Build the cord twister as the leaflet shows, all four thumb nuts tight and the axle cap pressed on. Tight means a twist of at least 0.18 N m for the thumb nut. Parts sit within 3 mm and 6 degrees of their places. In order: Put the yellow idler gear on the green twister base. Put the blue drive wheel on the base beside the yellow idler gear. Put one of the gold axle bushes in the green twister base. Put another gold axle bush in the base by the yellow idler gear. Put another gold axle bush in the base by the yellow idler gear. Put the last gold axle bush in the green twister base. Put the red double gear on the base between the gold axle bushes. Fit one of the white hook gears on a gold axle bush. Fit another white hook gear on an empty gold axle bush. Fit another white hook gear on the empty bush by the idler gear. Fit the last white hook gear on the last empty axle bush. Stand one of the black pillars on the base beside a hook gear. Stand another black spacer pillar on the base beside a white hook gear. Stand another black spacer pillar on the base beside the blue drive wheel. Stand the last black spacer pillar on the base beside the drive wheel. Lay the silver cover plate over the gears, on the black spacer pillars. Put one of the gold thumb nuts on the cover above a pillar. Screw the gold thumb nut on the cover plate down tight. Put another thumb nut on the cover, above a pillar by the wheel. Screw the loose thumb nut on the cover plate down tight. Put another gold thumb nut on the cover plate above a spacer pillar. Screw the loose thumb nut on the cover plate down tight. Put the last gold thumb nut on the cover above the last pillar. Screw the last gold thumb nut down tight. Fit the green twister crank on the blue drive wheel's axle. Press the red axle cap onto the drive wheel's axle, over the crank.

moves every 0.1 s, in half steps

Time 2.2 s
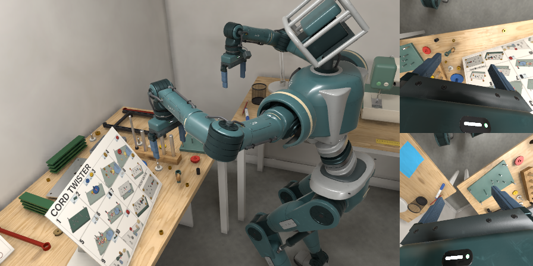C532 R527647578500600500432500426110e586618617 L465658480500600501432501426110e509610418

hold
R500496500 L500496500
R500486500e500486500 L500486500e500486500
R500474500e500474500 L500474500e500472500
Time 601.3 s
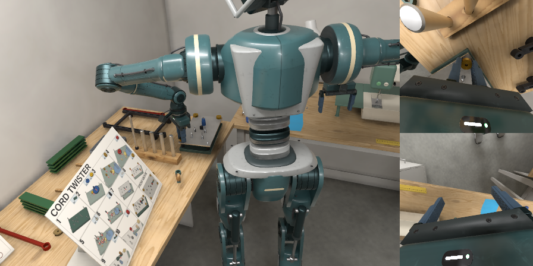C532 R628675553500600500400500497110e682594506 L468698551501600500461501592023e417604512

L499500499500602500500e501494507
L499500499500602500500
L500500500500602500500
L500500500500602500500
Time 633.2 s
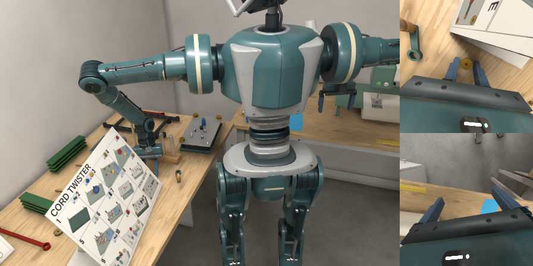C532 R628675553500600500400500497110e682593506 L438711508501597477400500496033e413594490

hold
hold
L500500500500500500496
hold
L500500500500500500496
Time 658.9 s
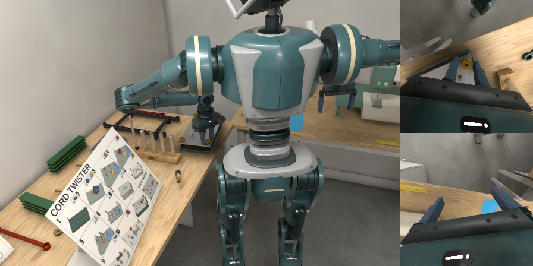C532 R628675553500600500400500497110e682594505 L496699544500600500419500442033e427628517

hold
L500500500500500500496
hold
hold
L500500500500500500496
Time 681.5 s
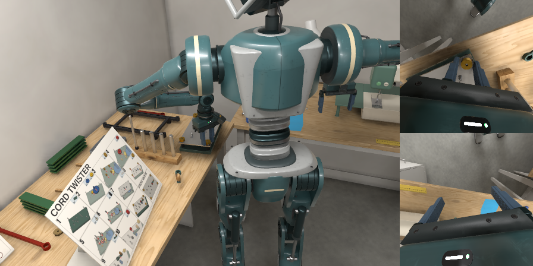C532 R628675553500600500400500497110e682594505 L496699544500600501419500441033e427629517

hold
L500500500500502500496
hold
hold
L500502500500500500496
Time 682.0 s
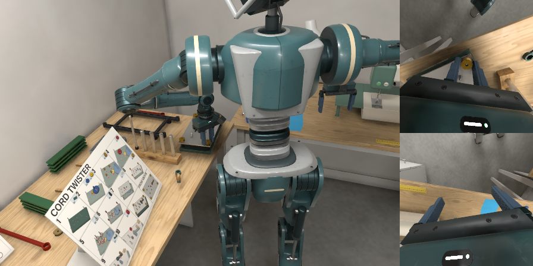C532 R628675553500600500400500497110e682594505 L496699544500600501419500442029e427629517

hold
L500500500501500499496
hold
hold
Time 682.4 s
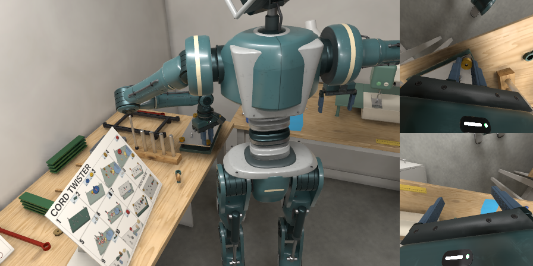C532 R628675553500600500400500497110e682594505 L496699544500600501419501442023e427628516

hold
L500500500500500500496
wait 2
L500500500500502500500
L500500500500522500500
L500500500500548500500
L500500500500574500500
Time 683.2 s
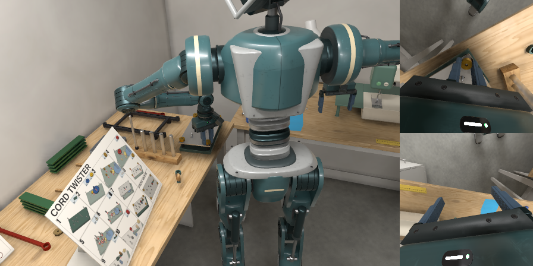C532 R628675553500600500400500497110e682594505 L496699544500600501409501458023e427628517

L500500500500592500500
L500500500500600500500e499482520
L500500500500604500500e499480523
L500500500500604500500
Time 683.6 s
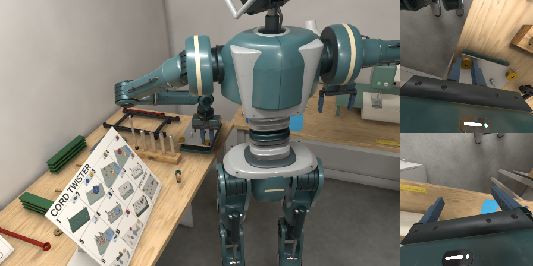C532 R628675553500600500400500497110e682594505 L496699543501600501405501530023e427624521

L500500500500604500500
L500500500500602500500
L500498500500604500500
L500498500500604500500
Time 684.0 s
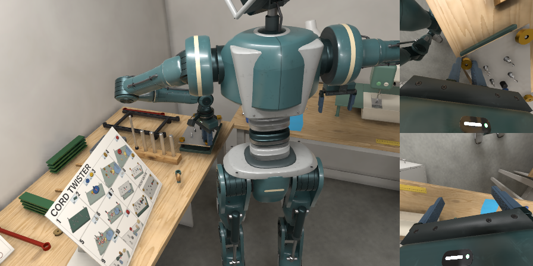C532 R628675553500600500400500497110e682594505 L496699543501600500454501589023e427621524

L500498500500604500500e502480520
L500498500500604500500e503478521
L499498501500602500500e503482519
L499498501500602500500e502482517
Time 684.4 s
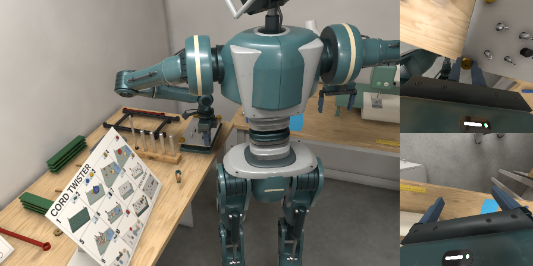C532 R628675553500600500400500497110e682594505 L496699543501600499531501595023e427617528

L499498501500604500500
L499498501500604500500
L500500500500500500500
hold
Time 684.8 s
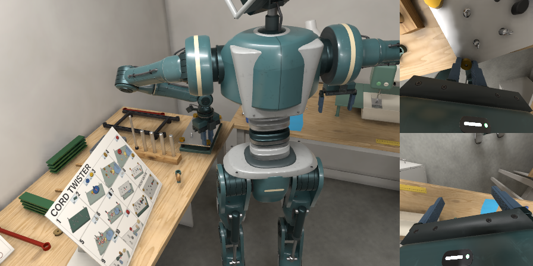C532 R628675553500600500400500497110e682594505 L495699543500600498571501571024e427615530

hold
hold
hold
L501500499500498500492
hold
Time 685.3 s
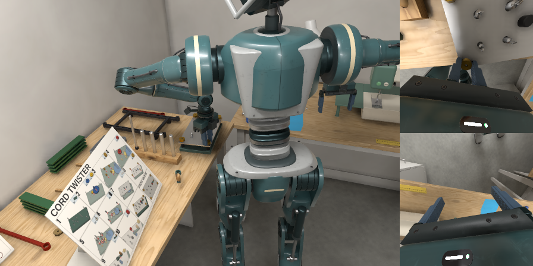C532 R628675553500600500400500497110e682594505 L495699543500600498565501576023e427616530

L501500499500500500500
L501500499500502500500
L501500499500506500500
L501500499500508500500
L501500499500508500500
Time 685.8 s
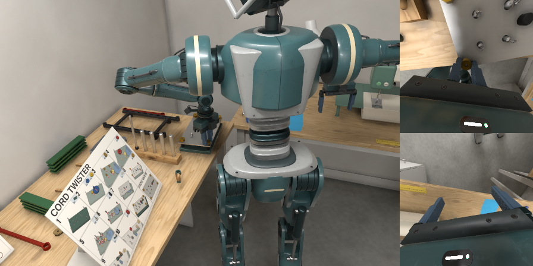C532 R628675553500600500400500497110e682594505 L495699543500600499567501574023e427616530

hold
hold
hold
L501500499499502499515
L501500499499502499511
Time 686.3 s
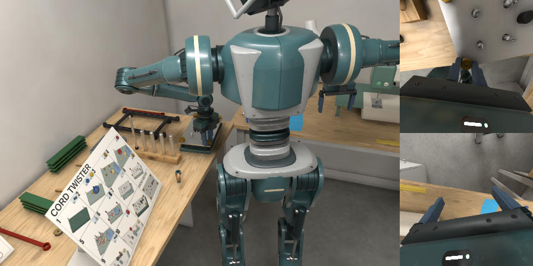C532 R628675553500600500400500497110e682594505 L495699543500600498568501573030e427616530

L500500500500502500500
hold
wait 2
L500498500
L500492500
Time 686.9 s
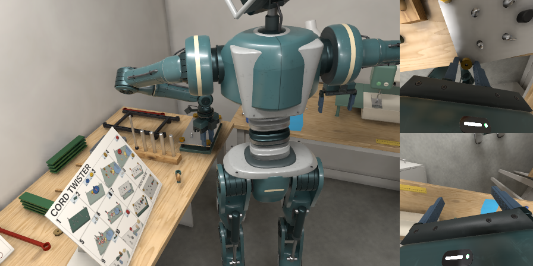C532 R628675553500600500400500497110e682594505 L495699543500600498569501573034e427616530

L500484500
L500478500
L500472500
L500470500
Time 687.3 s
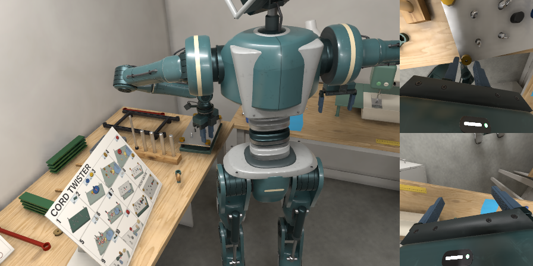C532 R628675553500600500400500497110e682594505 L495693543500600498569501573034e426614529

L501476501
L500484500
L500490500
hold
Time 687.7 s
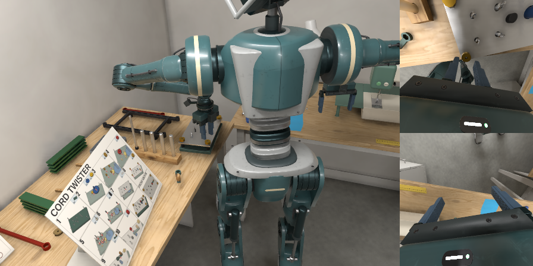C532 R628675553500600500400500497110e682594505 L495690543500600498569501573034e426612529

hold
hold
B496501500
B484504500
L500500497501500499500 B469508500
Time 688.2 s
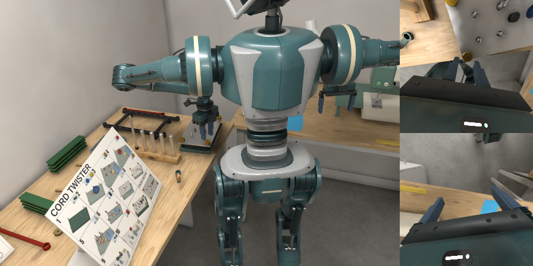C532 R628675551500600500400500497110e681594503 L495690541500600498569502573034e425612526

B457512500
B451514500
B451513500
B459511499
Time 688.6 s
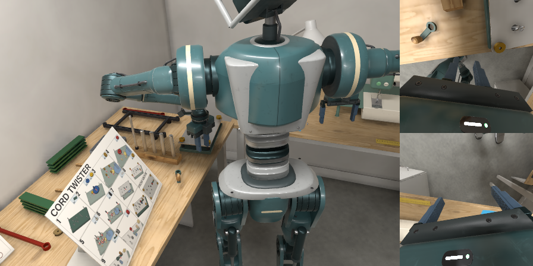C532 R623674529500600500400500497110e676594482 L490690519501600499569500573034e420612506

B472508499
B488503500
hold
hold
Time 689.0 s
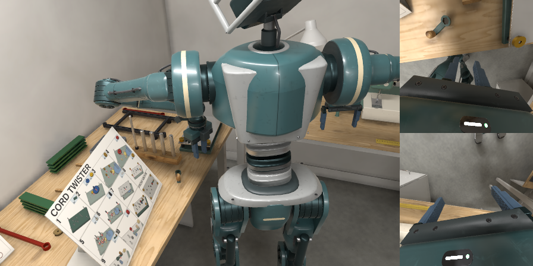C532 R621675522500600500400500497110e675594474 L488690512501600499569500573034e418612498

hold
hold
hold
hold
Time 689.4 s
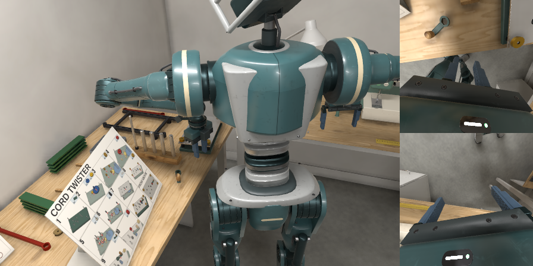C532 R621675522500600500400500497110e675594475 L488690512501600499569500573034e418612498

L496500498501504501500
L490502498501508501500
L482504498503512503500
L476506498504518504500
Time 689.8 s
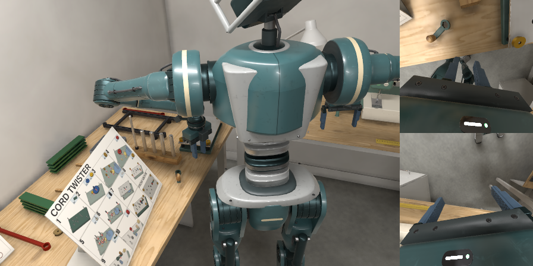C532 R621675522500600500400500497110e675594475 L486691512499600500573501569034e417611497

L470508497507524505500
L465510497508528506500
L465510497508530506500
L463508496508532506500
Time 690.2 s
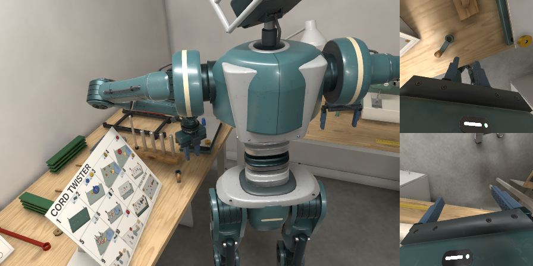C532 R621675522500600500400500497110e675594475 L479693511496600506585500552034e414609491

L463508496508530506500
L462508497510530505500
L463508498508530503500
L463510498508530503500
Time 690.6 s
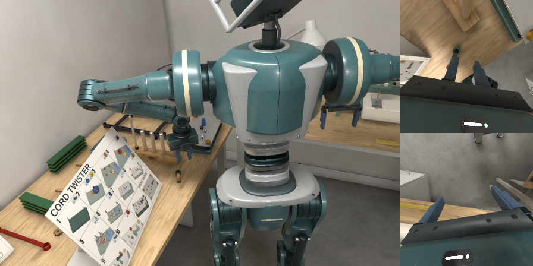C532 R621675522500600500400500497110e675594475 L471694511495599514595501531034e410605483

L466518499510528502500
L472528499510526502500
L480534499507518502500
L490532501503510500500
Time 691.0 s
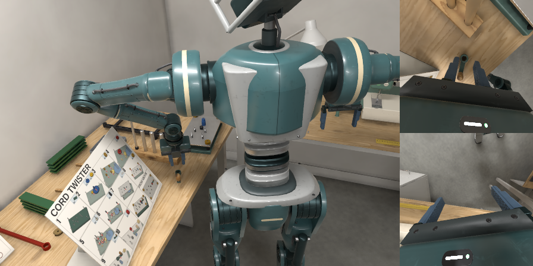C532 R621675522500600500400500497110e675594475 L464700510496598521599501512034e409604477

L496524501
L499516501
hold
hold
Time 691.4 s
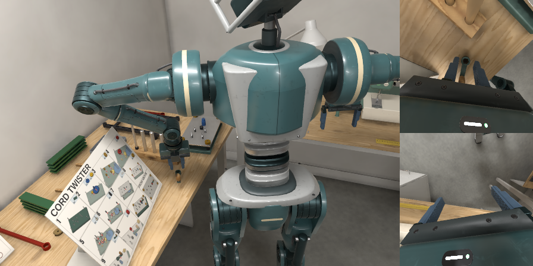C532 R621675522500600500400500497110e675594475 L464704511497598521599501511034e409606478

hold
hold
L500500500
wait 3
L501502499
L500506497503500500500
L499510499
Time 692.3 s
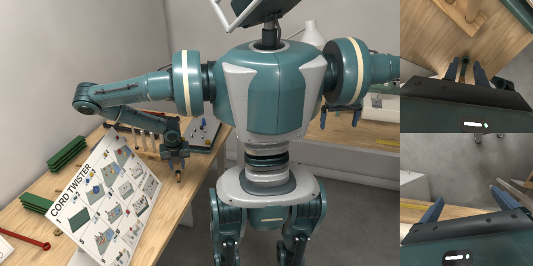C532 R621675522500600500400500497110e675594475 L464705510497597523599501511034e409606478

L499510499
L500510500503500500500
L500512500
L500512500503498500500
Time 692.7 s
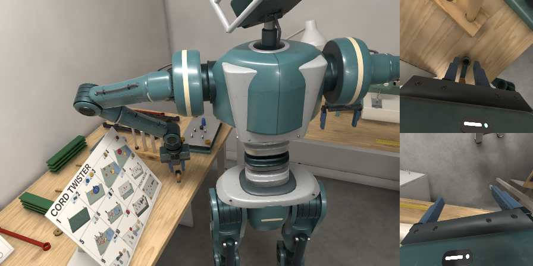C532 R621675522500600500400500497110e675594475 L464707510497597524599500511034e410607479

L500510500
L501510499501500501500
L500512500503500500500
L499512499503500500500
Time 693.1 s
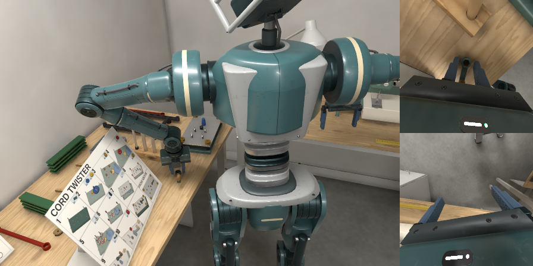C532 R621675522500600500400500497110e675594475 L464710510496597526599501512034e410609480

L499508499
L500506500501500501500
hold
hold
hold
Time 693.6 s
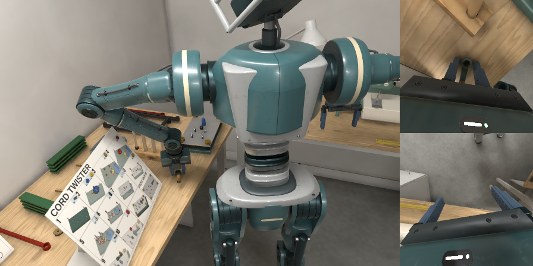C532 R621675522500600500400500497110e675594475 L464711510496596527599501512034e411610480

L500500500500500500494
hold
L500500500500500500494
hold
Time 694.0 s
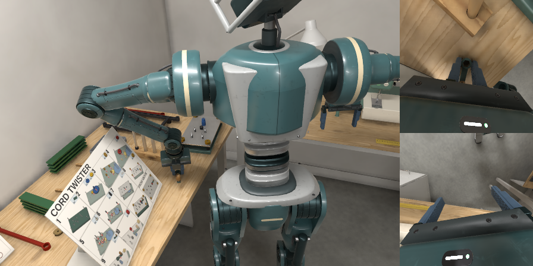C532 R621675522500600500400500497110e675594475 L464711510496596527599501512024e411610480

L500500500500500500494
hold
L500500500500500500494
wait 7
L500492500
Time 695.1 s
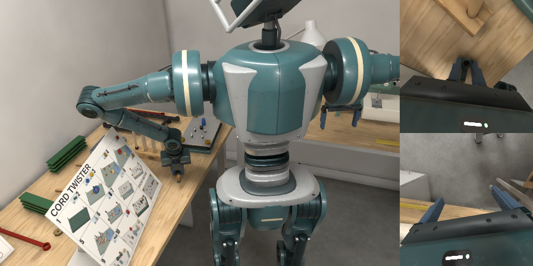C532 R621675522500600500400500497110e675594475 L464711510496596527599501512023e411610480

L500484500
L501472501500498500500
L503462506500494500500
L509454513500484500500
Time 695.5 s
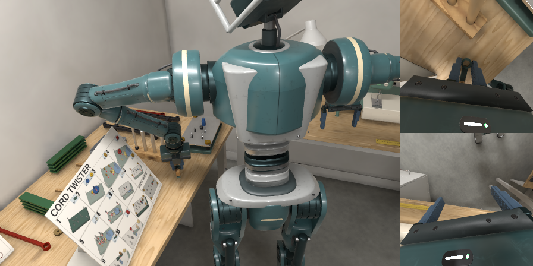C532 R621675522500600500400500497110e675594475 L464704511495596527599501515023e409607478

L516450523500476500500
L520456528500470500500e507498531
L521466532500466500500
L523474534500464500500
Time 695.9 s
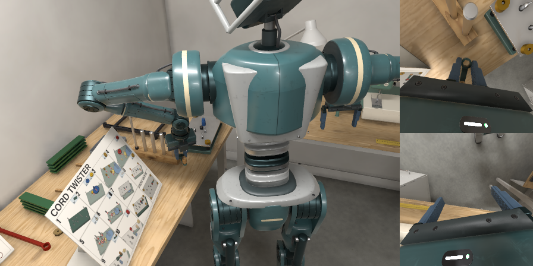C532 R621675522500600500400500497110e675594475 L469695517489596525592501538023e411607484

L524478532500464500500
L524478532500466500500
L524480532500466500500
L523482534500464500500
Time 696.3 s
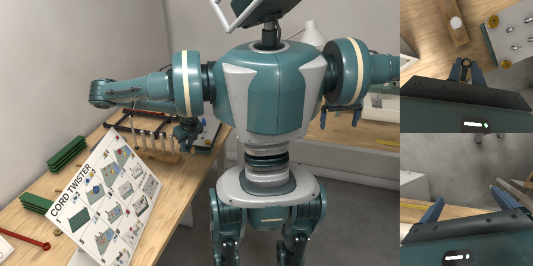C532 R621675522500600500400500497110e675594475 L474690524483596521579501562023e415610494

L523482534500464500500
L521482532500466500500
L517484530500466500500
L516488532500464500500
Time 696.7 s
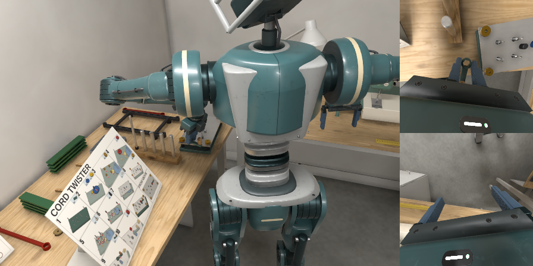C532 R621675522500600500400500497110e675594475 L479686531478596515559501581023e421613502

L514490533500464500500
L510492532500466500500
L509494530500466500500
L507496531500464500500
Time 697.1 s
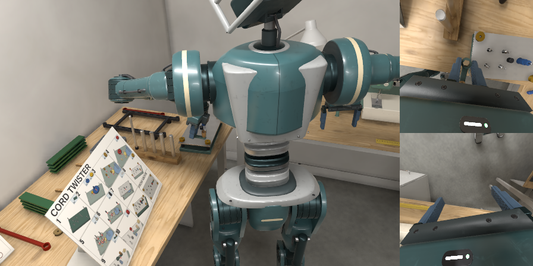C532 R621675522500600500400500497110e675594475 L481685538474596508535501594023e426614508

L507496531500466500500
L506496530500466500500
L506496530501464499500e519500521
L506498530501464499500e520500519
